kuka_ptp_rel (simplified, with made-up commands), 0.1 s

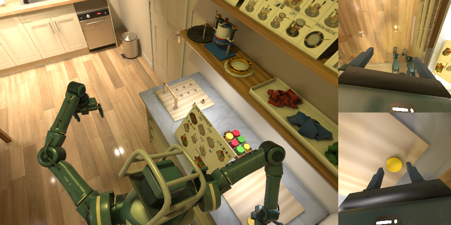R joints 149 65 80 122 94 41 -71, -87 -500 51, 0 0 -100, -86 51 0, 62. L joints 114 35 -85 65 100 -115 33, 530 262 418, 0 0 -100, 0 -100 0, 110. Torso joints 473. Base. Camera -180 13 1274, 60 -15 -79, -23 -97 1

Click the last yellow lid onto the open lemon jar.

R: PTP_REL {A1 0.31, A2 1.02, A3 0.73, A4 -0.63, A5 1.14, A6 -0.80, A7 -0.75}
